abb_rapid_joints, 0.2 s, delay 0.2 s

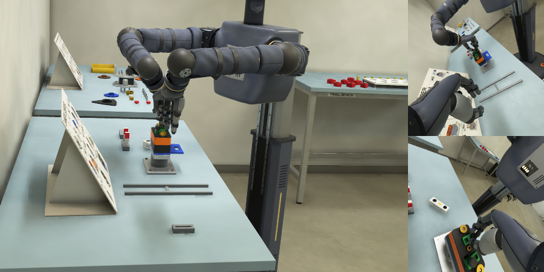R joints 90 12 -99 87 124 -98 -117, 398 -19 1010, 0 0 -100, -98 -20 0, 9, tips 15 35 124, 24 59 125, 6 59 126, -10 40 63, -21 39 57. L joints 100 42 -105 56 138 -92 -98, 582 292 1087, 0 0 -100, 34 94 0, 26, tips 14 -26 124, 24 -67 125, 6 -67 125, -10 -40 66, -22 -39 60. Torso joints 755. Base. Camera 1465 1550 1490, -60 -76 -27, -79 60 8
T_ROB_R: MoveAbsJ [90.3,12.0,-99.3,86.6,123.8,-98.2,-117.2], vmax, fine, tool0;
T_ROB_R: g_MoveTo 9.1;
T_ROB_R: Set_thumb [14.9,34.6,124.4];
T_ROB_R: Set_index [24.1,58.7,125.4];
T_ROB_R: Set_middle [6.0,58.7,125.7];
T_ROB_R: Set_ring [-9.7,39.7,63.0];
T_ROB_R: Set_little [-20.7,38.9,57.1];
T_ROB_L: MoveAbsJ [100.0,42.3,-105.3,56.2,137.6,-92.0,-97.8], vmax, fine, tool0;
T_ROB_L: g_MoveTo 26.1;
T_ROB_L: Set_thumb [14.4,-26.2,124.0];
T_ROB_L: Set_index [23.7,-67.4,125.2];
T_ROB_L: Set_middle [6.1,-67.3,125.0];
T_ROB_L: Set_ring [-10.1,-40.0,65.8];
T_ROB_L: Set_little [-21.6,-38.7,59.8];
Set_torso [754.8];
Set_base [0.0,0.0,0.0];

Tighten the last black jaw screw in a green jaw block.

T_ROB_R: MoveAbsJ [90.4,28.1,-99.1,99.8,124.9,-69.2,-76.8], vmax, fine, tool0;
T_ROB_R: g_MoveTo 0.0;
T_ROB_R: Set_thumb [16.6,48.7,119.4];
T_ROB_R: Set_index [22.1,51.7,123.4];
T_ROB_R: Set_middle [6.2,49.6,121.9];
T_ROB_R: Set_ring [-9.7,39.8,58.2];
T_ROB_R: Set_little [-20.7,39.7,53.4];
T_ROB_L: MoveAbsJ [100.1,42.2,-105.3,56.1,137.6,-92.1,-97.7], vmax, fine, tool0;
T_ROB_L: g_MoveTo 26.3;
T_ROB_L: Set_thumb [14.3,-26.0,123.9];
T_ROB_L: Set_index [23.7,-67.3,125.2];
T_ROB_L: Set_middle [6.0,-66.8,125.2];
T_ROB_L: Set_ring [-10.2,-39.9,65.8];
T_ROB_L: Set_little [-21.4,-38.7,59.8];
Set_base [0.1,0.0,0.0];
